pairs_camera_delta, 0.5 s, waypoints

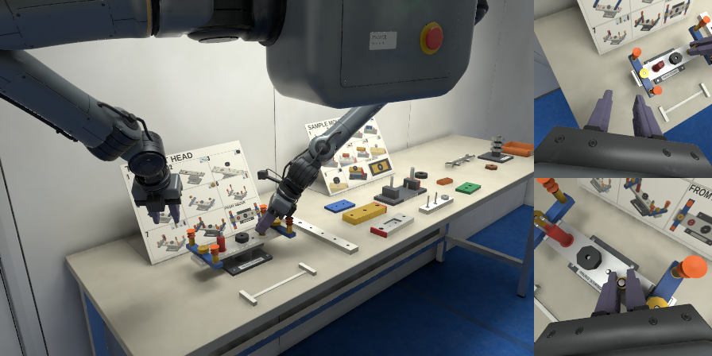R -16 143 1216, -56 76 33, 11 -33 94, 14. L -230 87 961, 0 64 77, 100 -4 3, 34. Base. Camera 618, -3 -94 -33

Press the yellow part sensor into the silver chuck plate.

R: position x=+1 y=+5 z=+2 rotation rx=+0.0 ry=-0.1 rz=-0.4 grip=-14 | L: position x=+0 y=+0 z=+0 rotation rx=-0.1 ry=-0.5 rz=-0.2 | base forward=+0 left=+1 turn_left=+0.0
